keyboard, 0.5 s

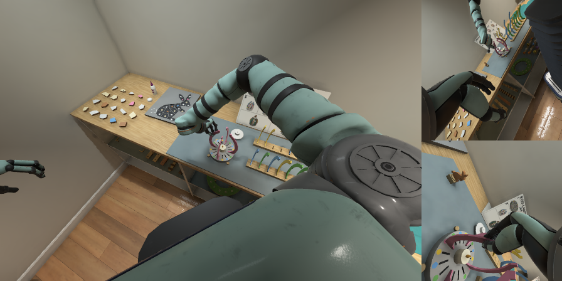R 14 557 436, 41 91 -8, 44 -13 89, 2, tips 13 30 104, 17 44 106, 4 45 105. L -495 375 126, 1 100 1, -71 2 -71, 46, tips 12 -10 104, 18 -69 106, 3 -69 106. Base. Head -25 55. Camera 709, 0 82 57, 100 0 0

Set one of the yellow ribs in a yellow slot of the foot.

R> a2 r4 z7 thumb 0 -2 0 index 0 7 0 middle 0 4 0
